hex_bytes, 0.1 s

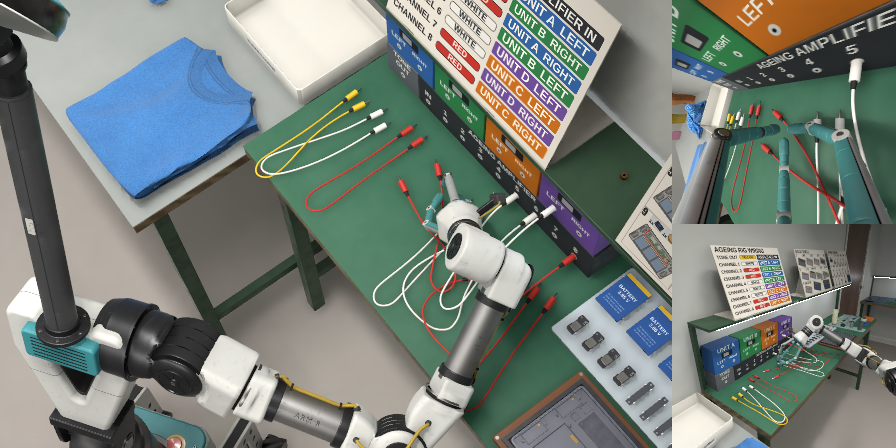R 55 1782 980, -11 64 76, 10 77 -63, 14, tips 0 -13 200, 11 6 200, -11 7 199. Base. Camera 1829, -8 89 46, 100 9 0

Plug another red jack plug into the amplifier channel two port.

7FD7C7899800800800EBA800800800800800800800800800800800800
